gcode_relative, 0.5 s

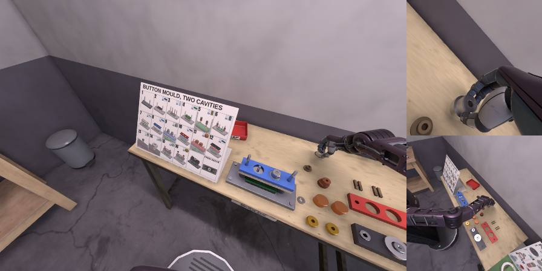R 662 -249 74, 0 0 -100, 99 14 0, 20, tips 13 23 104, 20 57 105, 5 54 105, -9 35 47, -18 35 43. Base. Camera 125 32 558, 63 30 -72, 43 -90 0

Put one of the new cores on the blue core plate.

G91 G1 X-9.4 Y6.2 Z26.8 A0.0 B0.0 C0.0 S5.2
